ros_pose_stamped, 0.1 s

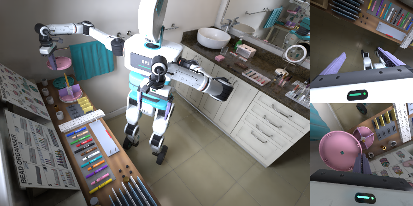R 259 -622 250, 0 0 -100, 90 44 0, 3. L 407 168 353, 0 0 -100, 0 -100 0, 128. Base. Camera 965 352 961, -70 -22 -68, -40 91 10
right_pose: {position: {x: 0.2595, y: -0.6219, z: 0.2500}, orientation: {x: 0.530, y: 0.848, z: -0.002, w: 0.000}}
right_gripper: {position: 0.0032}
left_pose: {position: {x: 0.4071, y: 0.1684, z: 0.3533}, orientation: {x: -1.000, y: -0.001, z: 0.000, w: 0.000}}
left_gripper: {position: 0.1280}
base: {forward: 0.0000, left: 0.0000, turn_left: 0.000}

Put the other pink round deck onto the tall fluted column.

right_pose: {position: {x: 0.2891, y: -0.5720, z: 0.2584}, orientation: {x: 0.529, y: 0.849, z: 0.001, w: -0.003}}
right_gripper: {position: 0.0000}
left_pose: {position: {x: 0.4073, y: 0.1684, z: 0.3533}, orientation: {x: -1.000, y: -0.001, z: 0.000, w: 0.000}}
